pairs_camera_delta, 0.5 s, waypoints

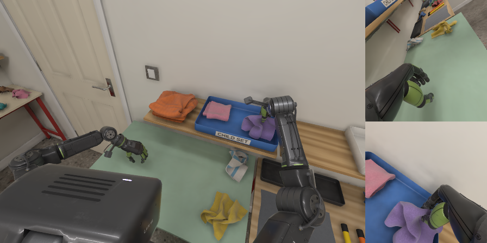R 358 -24 800, 6 57 82, 36 -78 51, 5, tips 7 27 124, 20 44 123, 4 49 126, -12 47 122, -28 60 109. L -236 207 938, 1 75 67, -100 3 -3, 31, tips 15 -24 124, 21 -69 125, 4 -70 125, -13 -70 122, -27 -72 109. Base. Camera 923, 0 -75 -67

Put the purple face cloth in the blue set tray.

R: position x=+6 y=-1 z=+15 rotation rx=+1.5 ry=+1.4 rz=-0.9 grip=-5 thumb thumb_x=+10 thumb_y=+24 thumb_z=-7 index index_x=-1 index_y=-9 index_z=-5 middle middle_x=+1 middle_y=-8 middle_z=-4 ring ring_x=+0 ring_y=+0 ring_z=+0 little little_x=+0 little_y=+0 little_z=+0 | L: grip=-1 thumb thumb_x=+0 thumb_y=+0 thumb_z=+0 index index_x=+0 index_y=+0 index_z=+0 middle middle_x=+0 middle_y=+0 middle_z=+0 ring ring_x=+0 ring_y=+0 ring_z=-1 little little_x=+0 little_y=+0 little_z=+0 | base forward=+0 left=+0 turn_left=+0.0
